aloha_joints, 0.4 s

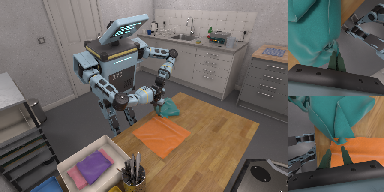R joints 74 -3 -91 82 63 -80 -18, 357 121 834, -2 12 -99, 97 24 1, 32. L joints 80 64 -113 131 59 -68 15, 225 275 808, -14 0 -99, -86 -50 12, 3. Torso joints 493. Base. Camera 1026 -685 1651, -60 59 -54, 72 69 -4
[1.393, 1.116, -1.974, 2.291, 1.023, -1.184, 0.262, 0.02, 1.299, -0.047, -1.590, 1.436, 1.095, -1.395, -0.318, 0.29, 0.493, 0.000, 0.000, 0.000]

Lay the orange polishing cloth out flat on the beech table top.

[1.393, 1.116, -1.974, 2.291, 1.021, -1.185, 0.265, 0.00, 1.289, -0.159, -1.643, 1.344, 1.104, -1.393, -0.489, 0.40, 0.493, 0.000, 0.000, 0.000]
